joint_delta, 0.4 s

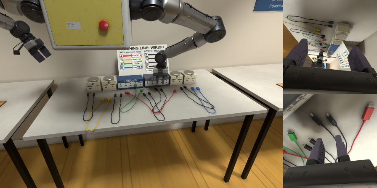R joints 53 65 -102 120 47 -61 79, 318 -313 826, 4 0 -100, -18 -98 -1, 28. L joints 38 111 -75 140 105 -38 -66, 223 384 1029, 8 -46 -88, 99 17 0, 94. Torso joints 430. Base. Camera -706 -210 1270, 88 3 -47, 2 -100 -2

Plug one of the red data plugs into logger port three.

R485588515450569571450500 L500500500500499500501500 B500500500
